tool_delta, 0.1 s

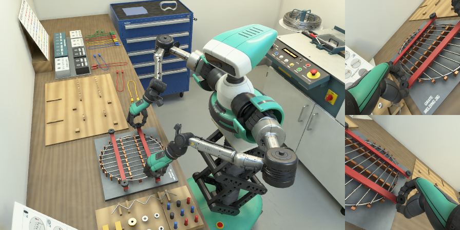R -152 901 1047, 0 100 -2, -95 0 -30, 22, tips 15 29 124, 24 66 125, 6 66 125, -10 42 56, -22 42 51. L -48 900 745, 1 100 -1, 100 -1 5, 22, tips 15 -29 124, 23 -65 125, 6 -66 124, -10 -42 56, -22 -42 51. Base. Camera 965, 1 63 78, 100 -1 0

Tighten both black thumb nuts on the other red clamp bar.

R500502499499499543485t502515496i499493498m500495498r500500500l501499501 L499499499501500543485t500486496i499505499m500506498r500500500l500500500 B500500500
